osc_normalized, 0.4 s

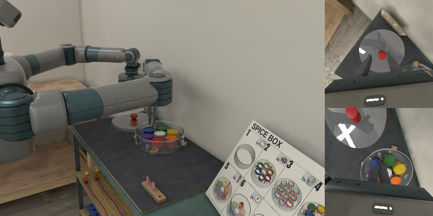R 662 62 86, 0 0 -100, 81 -59 1, 8. L 665 272 99, 0 0 -100, 77 -64 0, 54. Base. Camera 5 -1057 646, 50 79 -35, 85 -53 2

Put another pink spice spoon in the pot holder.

[-0.312, -0.501, 0.064, -0.001, 0.006, 0.231, 0.86, -0.001, -0.003, 0.001, 0.000, 0.000, 0.000, 0.16, 0.000, 0.000, 0.000]
